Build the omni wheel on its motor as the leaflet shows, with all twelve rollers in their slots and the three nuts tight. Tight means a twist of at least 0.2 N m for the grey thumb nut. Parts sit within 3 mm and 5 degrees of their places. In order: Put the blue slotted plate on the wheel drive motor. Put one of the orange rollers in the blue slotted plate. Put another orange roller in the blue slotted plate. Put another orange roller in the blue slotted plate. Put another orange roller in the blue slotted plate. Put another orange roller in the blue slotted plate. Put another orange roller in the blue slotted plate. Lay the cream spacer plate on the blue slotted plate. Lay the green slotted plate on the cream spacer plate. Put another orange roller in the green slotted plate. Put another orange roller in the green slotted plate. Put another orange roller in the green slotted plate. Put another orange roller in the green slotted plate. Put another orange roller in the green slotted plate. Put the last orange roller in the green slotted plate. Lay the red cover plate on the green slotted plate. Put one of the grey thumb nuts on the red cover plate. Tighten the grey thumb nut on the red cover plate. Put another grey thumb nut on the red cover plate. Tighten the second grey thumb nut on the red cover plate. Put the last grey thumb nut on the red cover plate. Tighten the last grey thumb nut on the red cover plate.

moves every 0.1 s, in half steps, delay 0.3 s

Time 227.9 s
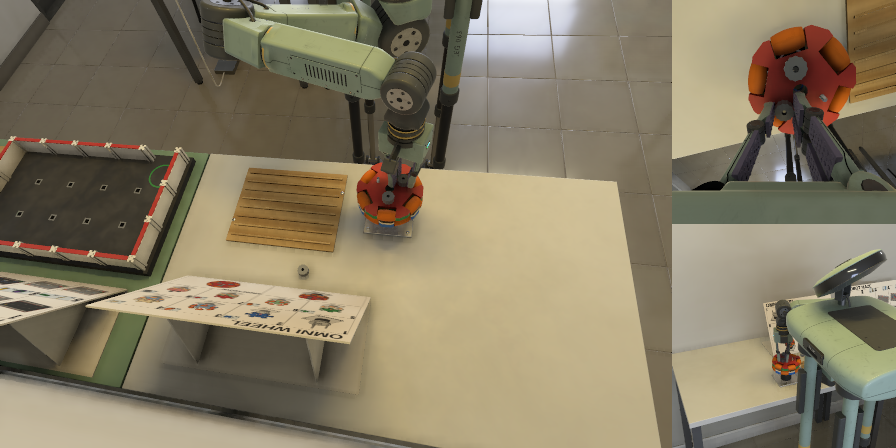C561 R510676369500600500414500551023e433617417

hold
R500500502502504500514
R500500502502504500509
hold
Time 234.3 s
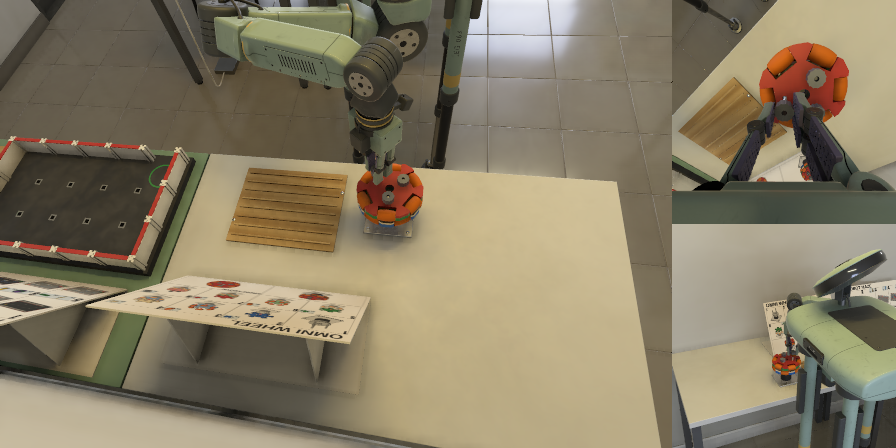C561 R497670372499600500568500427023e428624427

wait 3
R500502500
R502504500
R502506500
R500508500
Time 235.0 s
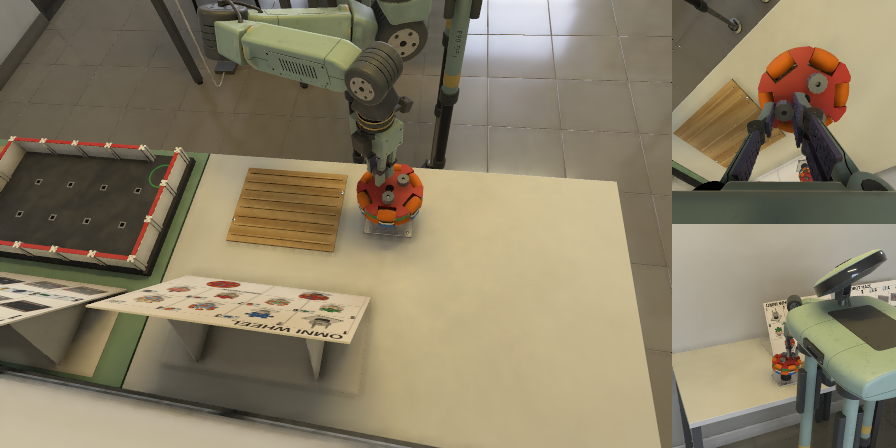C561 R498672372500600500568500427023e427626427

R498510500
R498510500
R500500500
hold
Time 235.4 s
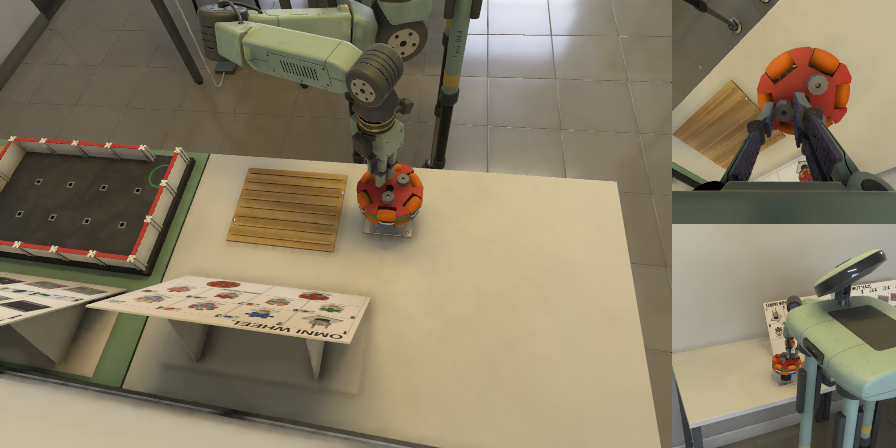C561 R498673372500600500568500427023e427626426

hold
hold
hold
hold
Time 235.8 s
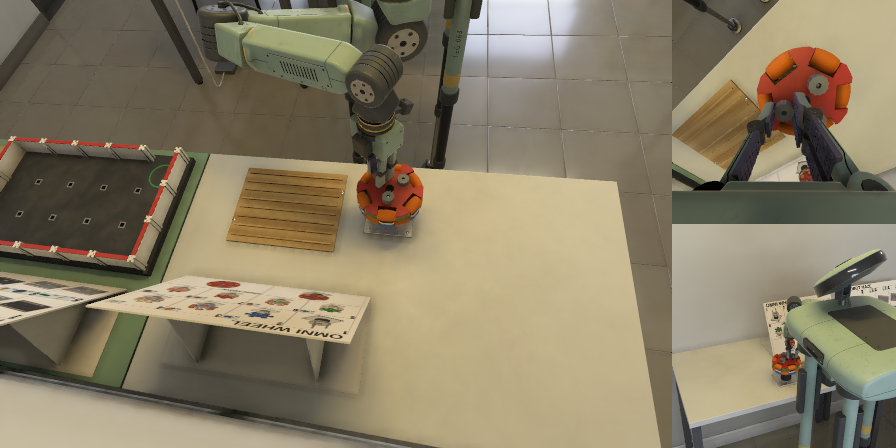C561 R498674372500600500568500427023e427627426

R498500500
R497500497
hold
R498502498
R500504500
R500506500
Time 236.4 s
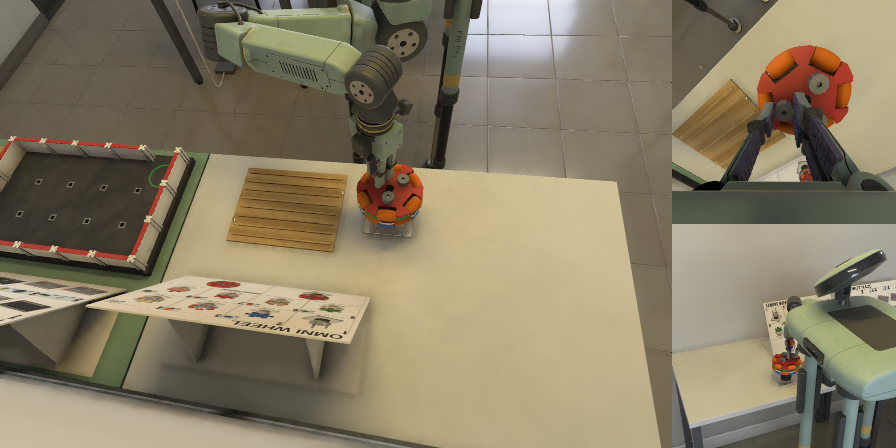C561 R497674372500600500568500427023e427627427

R500508500
R500510500
R502510502
hold
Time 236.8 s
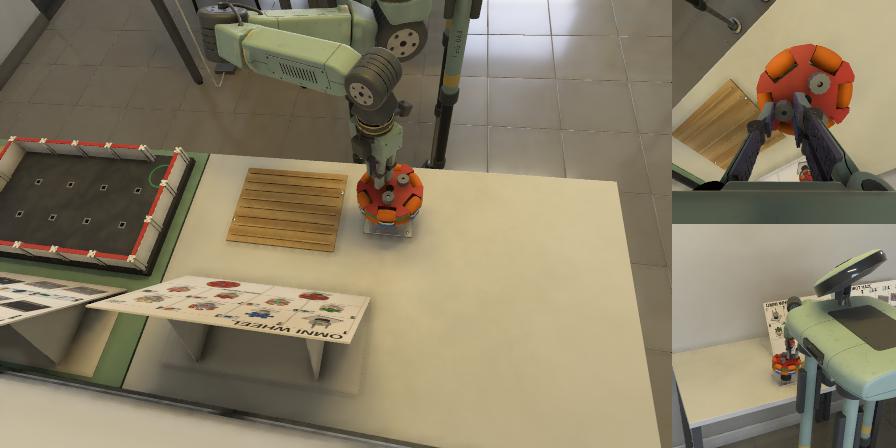C561 R497674372500600500568500427023e427627426

R500502500
hold
hold
R500502500500544500500
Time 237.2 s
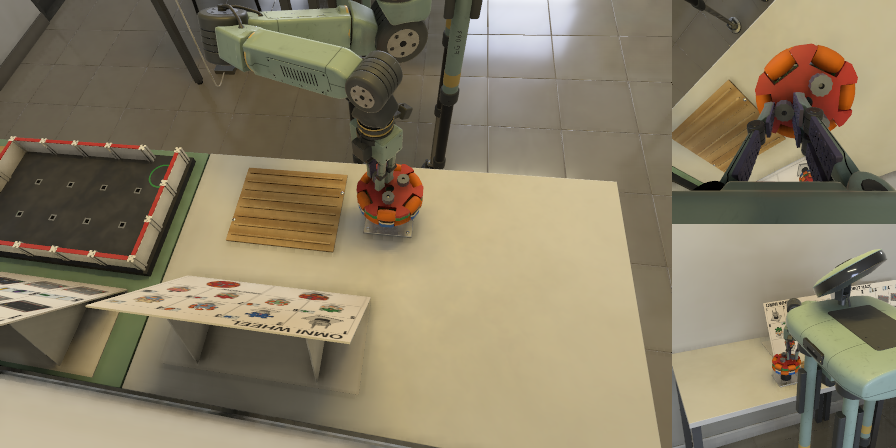C561 R497676372500600500568500427023e427628426

R502502500500590500500
R502502500500614500500
R502502500500618500500
R500502500500616500500e508474510
R500502498500614500500e503488505
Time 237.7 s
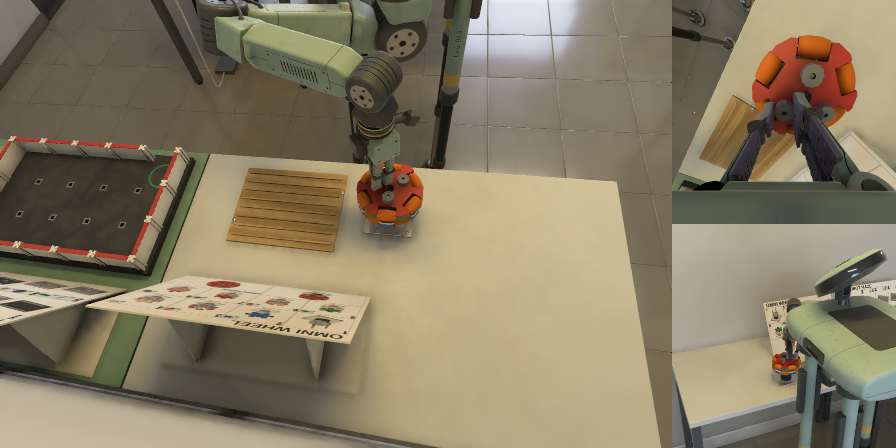C561 R497676372500600500534500406023e427624428

R500502498500616500500e500498500
R500502498500616500500e500500500
R498502498500614500500e500500500
R498502498500616502500e498504498
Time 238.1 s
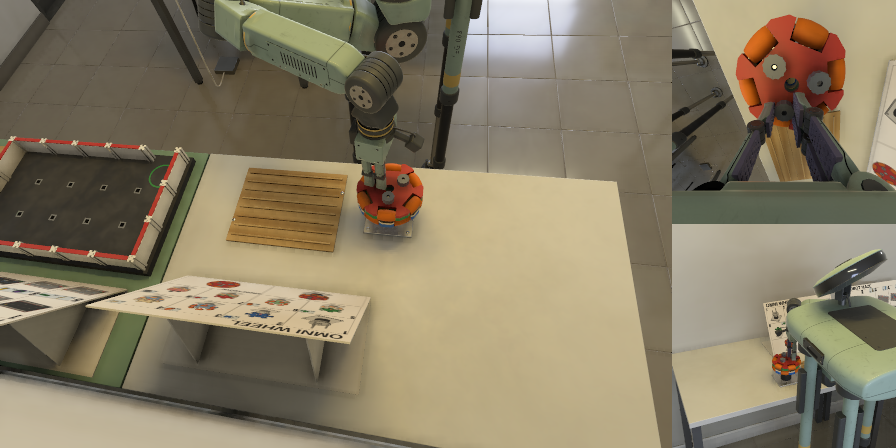C561 R497676372500600500454500411023e429617431

R498502498500618502500e498502500
R498502498500616500500e498504500
R497502497500614502500e498502500
R496502499500616502500e500498502
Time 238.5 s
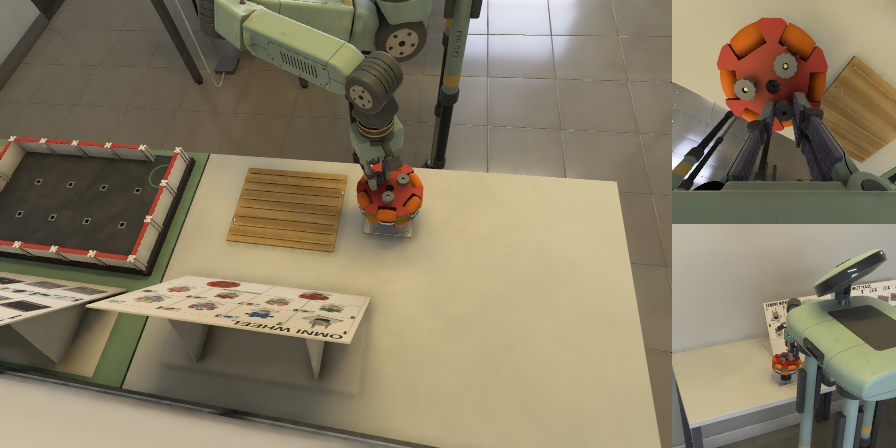C561 R497676372500600501404500474023e429617431

R496502499500616502500e498506500
R496502499500618502500e500498502
R496502499500616502500e500500500
R496502499500614502500e502492502
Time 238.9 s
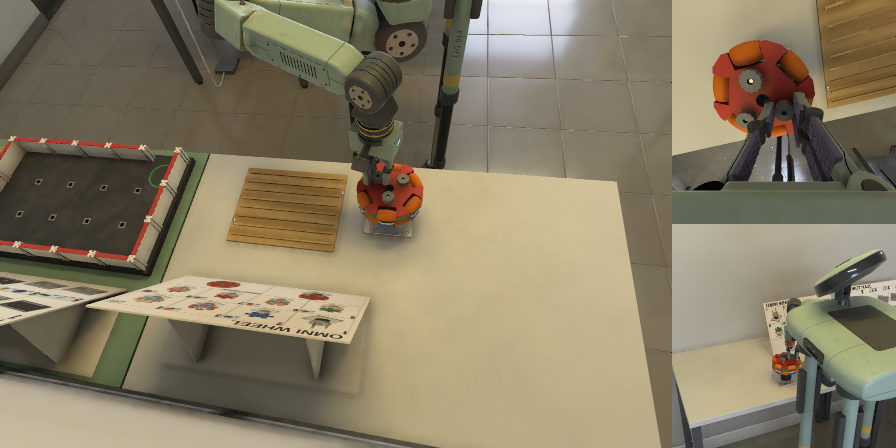C561 R498676372501600500415500552023e429617431

R496502499500614500500e502496502
R496502501500608500500e507484508
R496500501500572502500
R496500501502528502500
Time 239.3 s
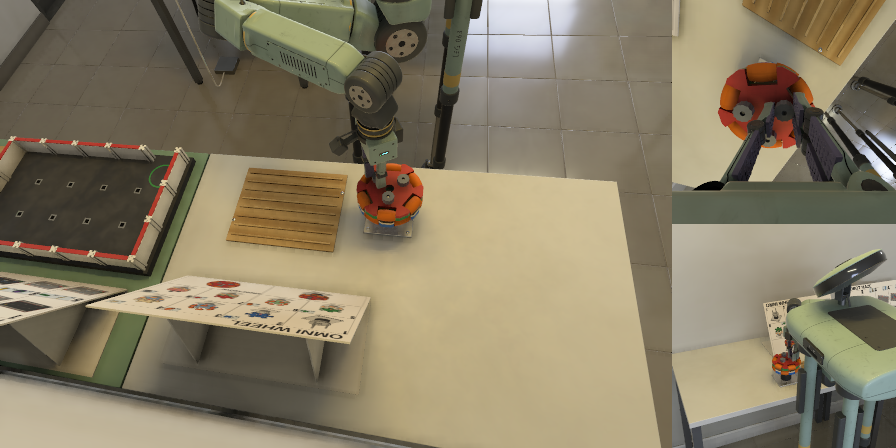C561 R498676372501600500480500598023e429617431

hold
hold
R500500500500500500500
hold
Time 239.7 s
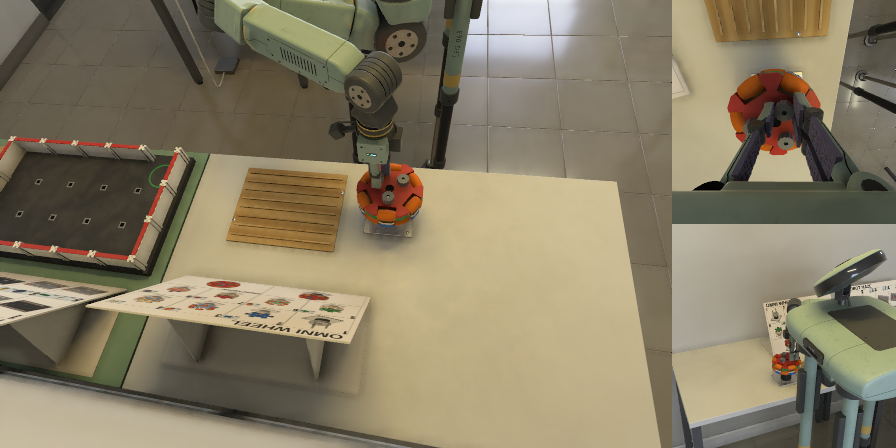C561 R498676372500600500522500597023e430614432

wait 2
R498500500500500500514
R500500500500500500509
R500500500
hold
R500500500500496500500
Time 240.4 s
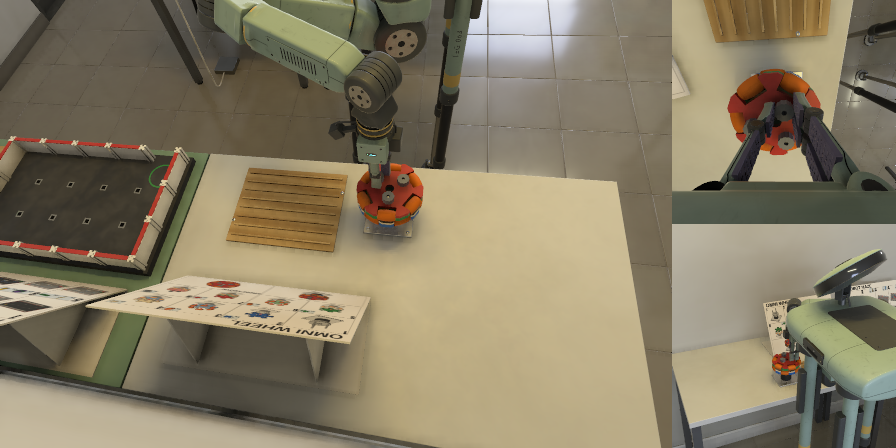C561 R497676372501600500523500597023e430614432

R500496500500460502500
R500492500500416502500
R500494502500388500500
R498498502500382500500e485566476
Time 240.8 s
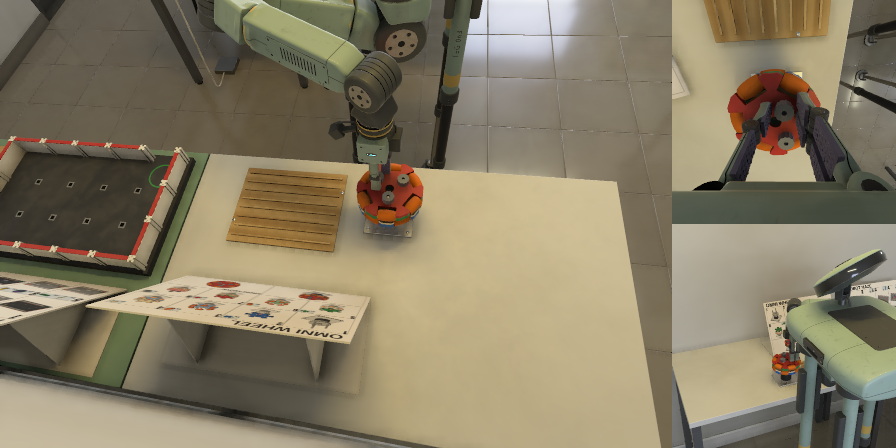C561 R497676372501600500522500598032e430614432

R500500502500380500500
R502500500500378500500e495536483
R500500500502380502500e498514489
R500500500500382502500e502494498
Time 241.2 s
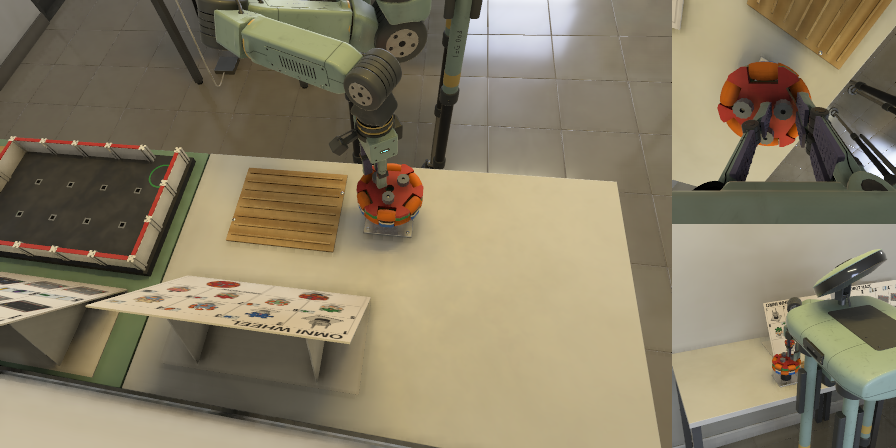C561 R497675372500600500455500589032e427623429

R500500500500382500500e500500500
R500500500500380500500e500498502
R500500500500378500500e502496500
R500502500500382500500e500502500
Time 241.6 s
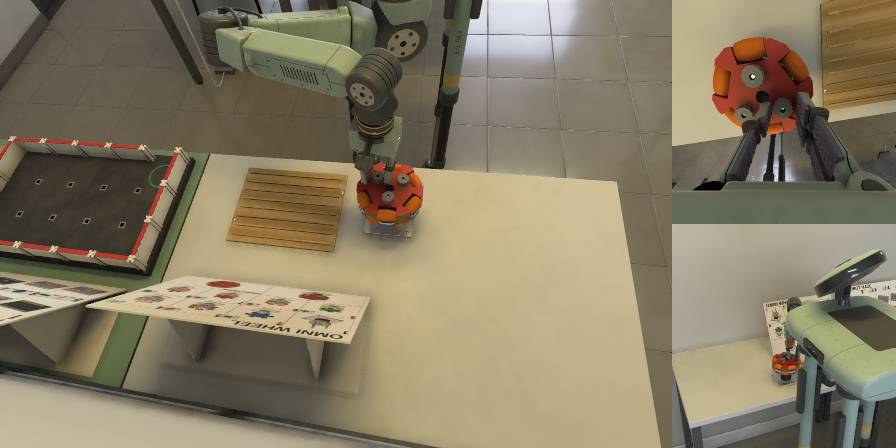C561 R497675372500600500403500525032e427629426

R500500500502382500500e498504498
R500500500500382500500e501506496
R500500500500380500500e502494502
R500500500500380500500e500502500
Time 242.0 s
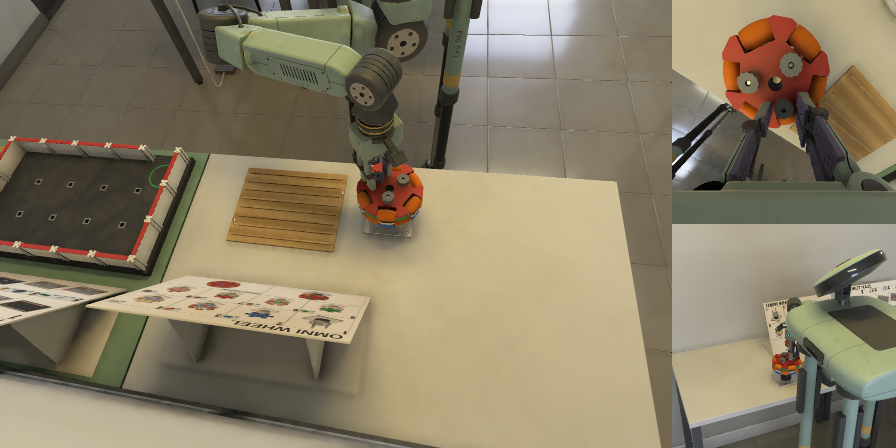C561 R497675372500600500418500443032e427628426

R500500500500380500500e502496500
R500500500500382500500e500498502
R500500500500380500500e500498502
R500500500502380500500e499506496
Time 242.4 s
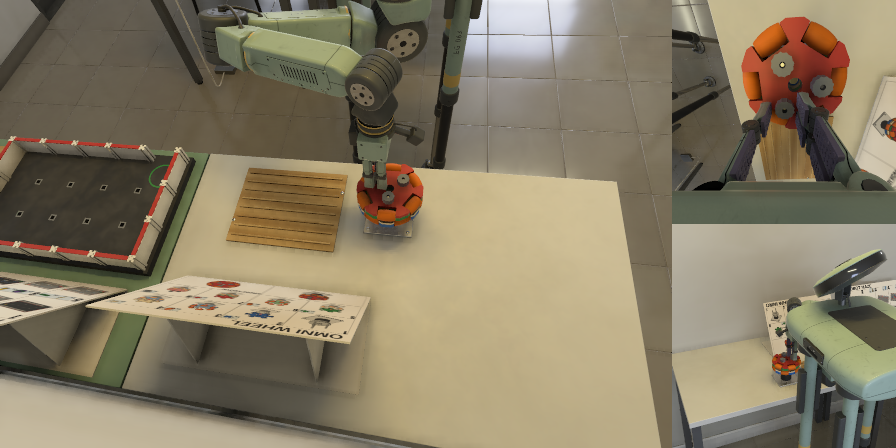C561 R497675372500600500489500401032e427629426

R498500498502380500500e501502494
R498500500500380500500e502494502
R500500500500380500500e498502502
R500500502500382500500e500500502
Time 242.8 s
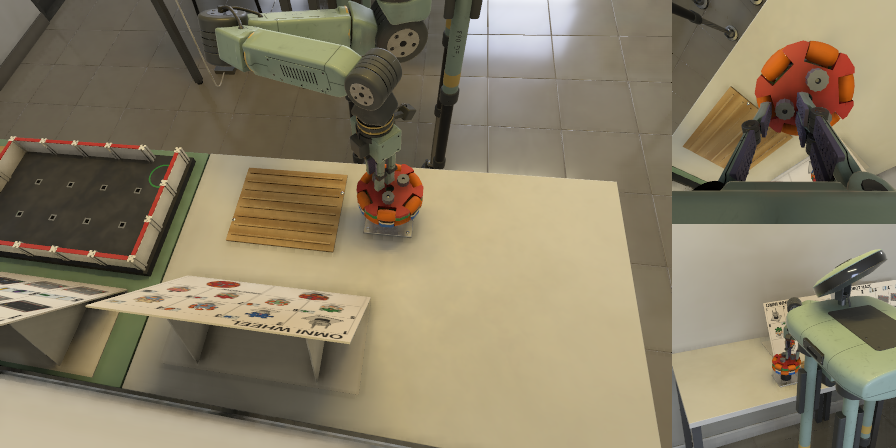C561 R497675372500600500566500425032e426629426

R500502500500382500500e499512496
R500502500500382500468
R502500498500416500500
R500500498500464500500
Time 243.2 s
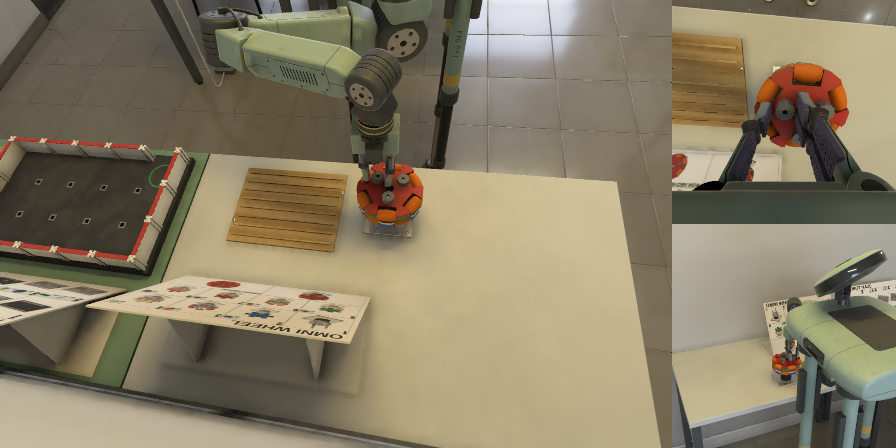C561 R497675372500600500600500500032e426629426

hold
hold
hold
R500500500500504500500
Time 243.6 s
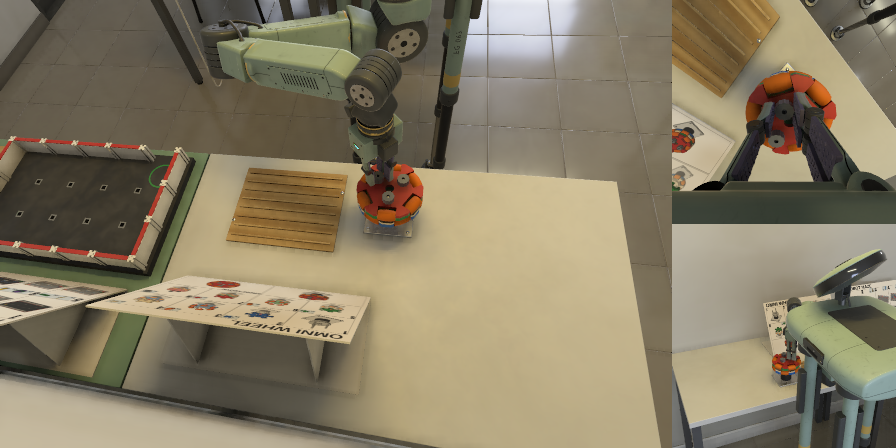C561 R497675372500600500583500555024e426634424

R500500500500540500500
R500500500500586500500e504454519
R500500500500614500500
R500500500500618500500
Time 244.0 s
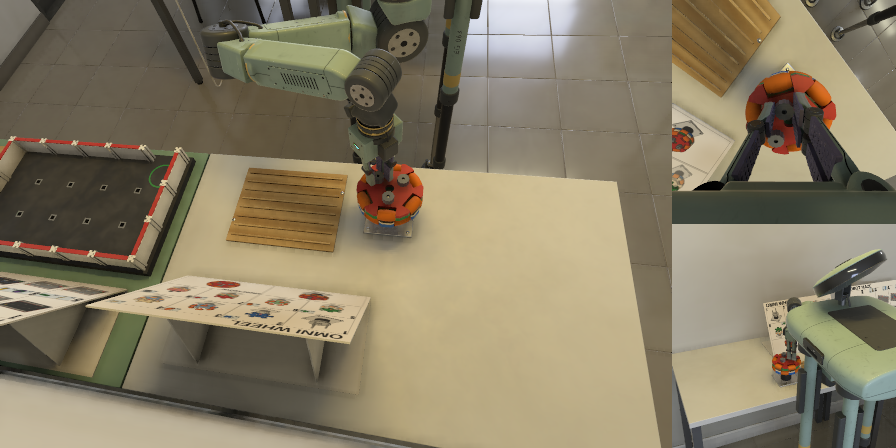C561 R497675372500600500584500555023e426634424

R500500500500622500500e513438525
R500500500500624500500
R500500500500624500500e509468514
R498500500500622500500e500500502
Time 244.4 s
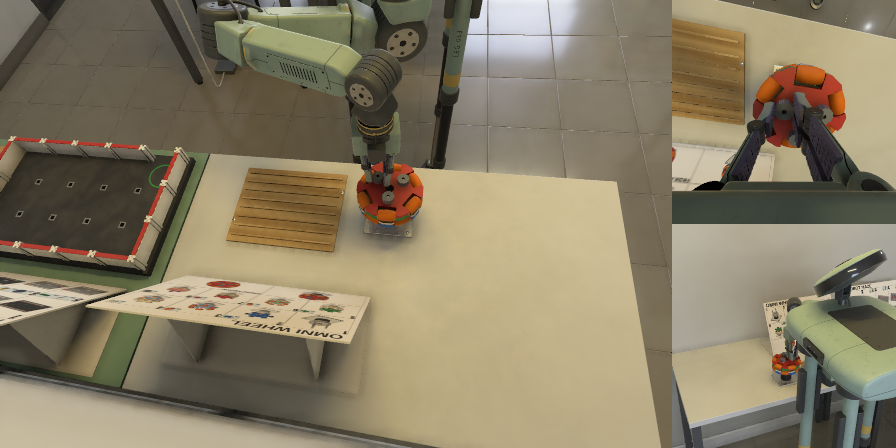C561 R497675372500600500599500489023e427624428

R498500500500622500500e500500502
R498500500500622500500e500500500
R498500502500622502500e502494502
R498500502500622502500e502496500
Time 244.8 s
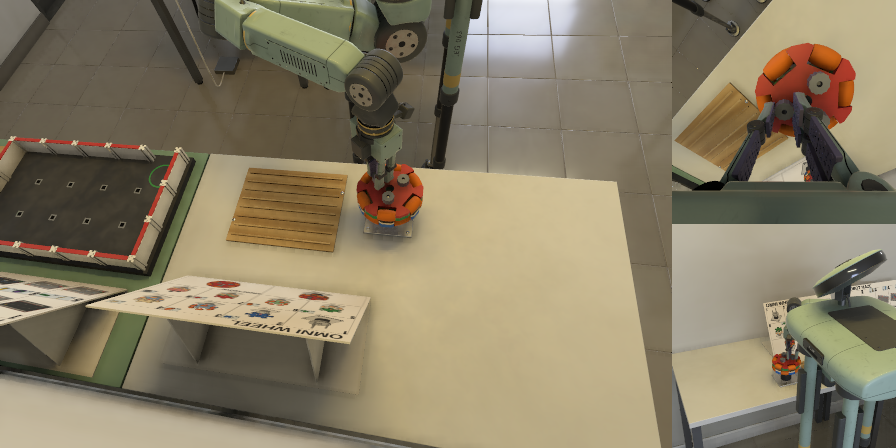C561 R497675372500600500556500417023e429617431

R498500502500620500500e498508498
R498500502500622500500e502498500
R498500502500624500500e502498500
R498500502502620500500e498504498
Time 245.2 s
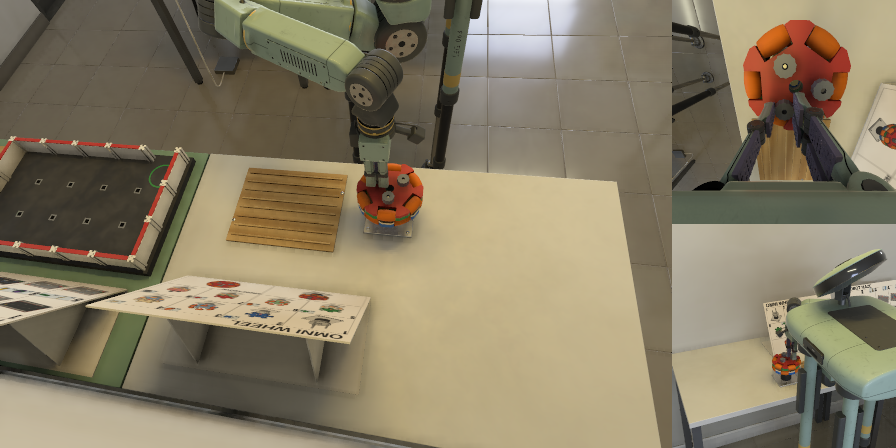C561 R498675372500600500474500404023e429616431

R498500502502622500500e502496500
R498500502500622500500e500502500
R498500502500622500500e498508498
R498500502502620500500e500498500
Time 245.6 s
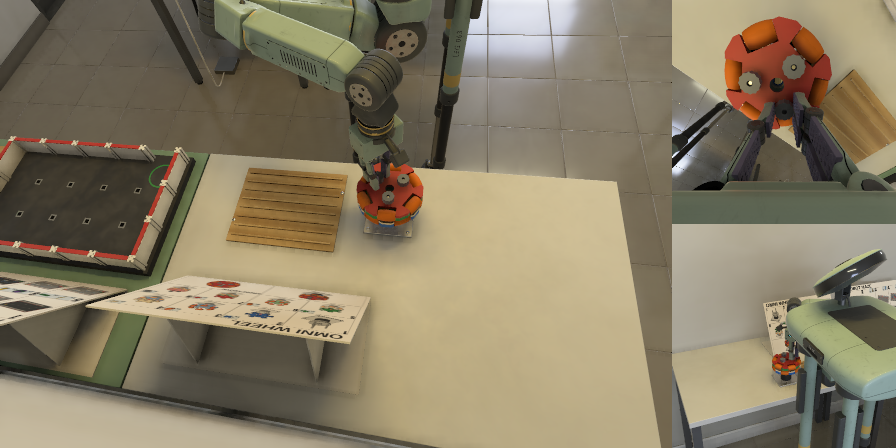C561 R498675372500600500410500457023e429617431

R498500502502622500500e500500500
R498500502500622500500e501496504
R498500502500622500500e500500502
R497500503500620500500e498508498
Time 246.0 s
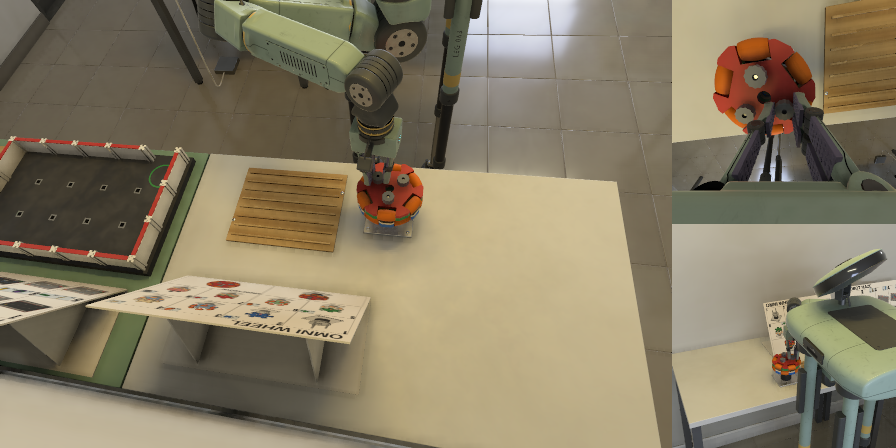C561 R498675372500600500409500541023e429617431

R498500502500622500500e502496502
R498500502500618500500
R498500502500582500500
R498500502500536500500
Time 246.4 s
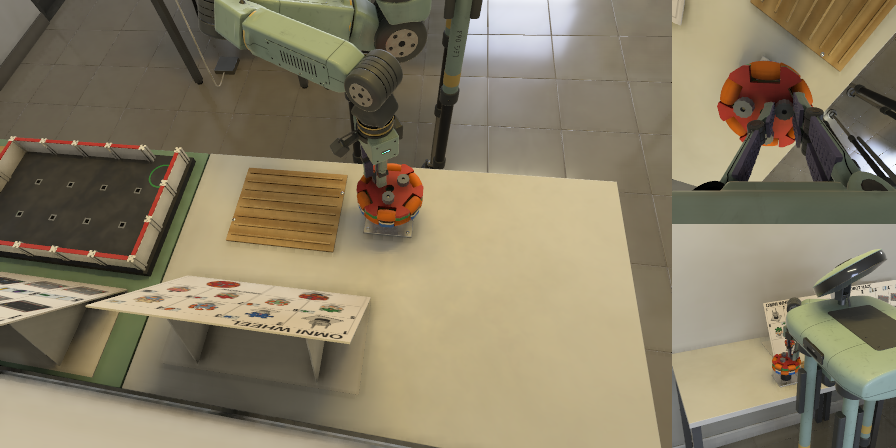C561 R497675372500600500472500596023e429617431

Re500502500
hold
hold
R498500502502498500515
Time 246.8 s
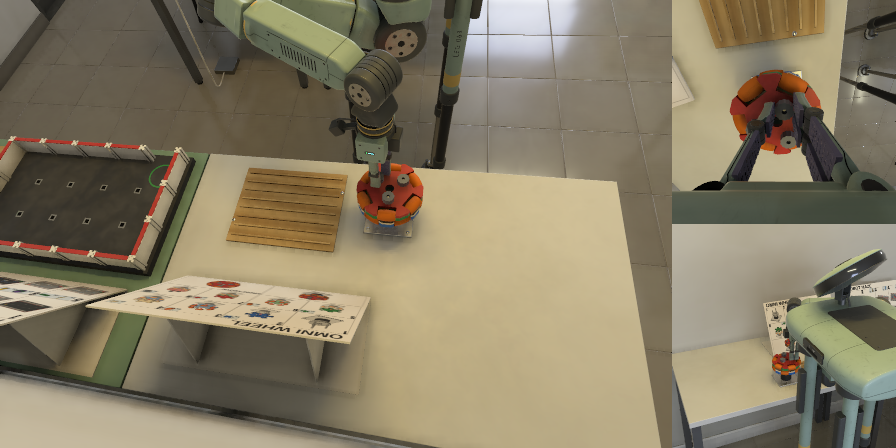C561 R497675372500600500530500595023e431612433

R498500502502498500509
hold
hold
R500500498500496500500
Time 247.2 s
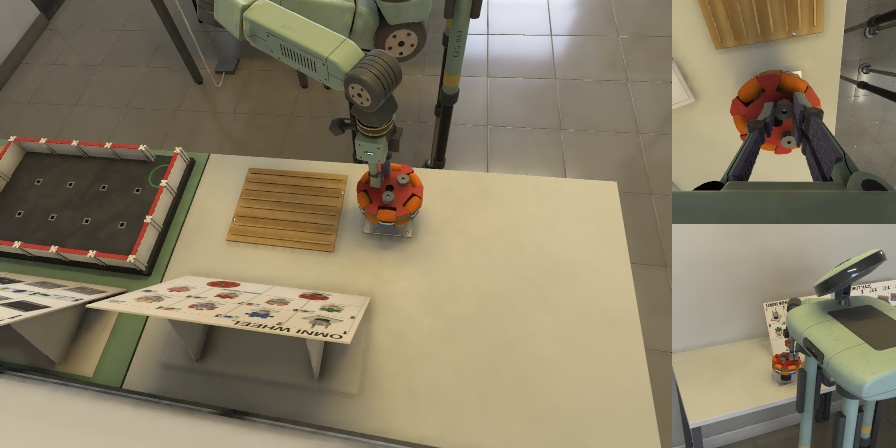C561 R497675372500600500530500595023e430612433

R500500500500462500500
R502500500500416500500
R502500500500386500500
R502500500500378500500e483566472
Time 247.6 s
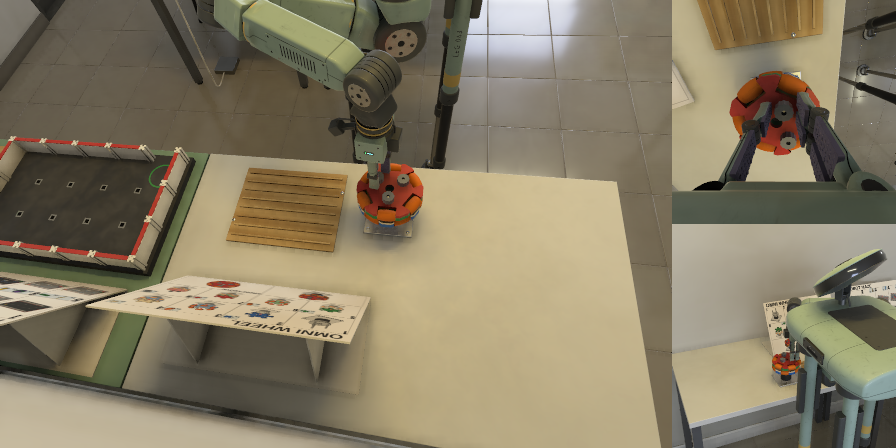C561 R497675372500600500529500596032e430612433

R502500500500382500500
R502500500500380500500e494542480
R500500500500378500500e498522489
R500500500500378500500e500500500
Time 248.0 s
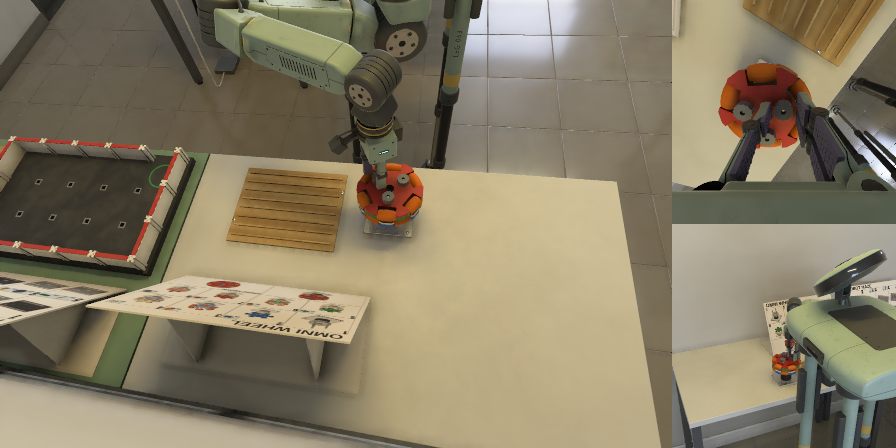C561 R497675372500600500460500592032e427623429

R500500500500378500500e500502498
R500502500500378500500e500498502
R500502500500378500500e499510496
R498500500500378500500e502496500
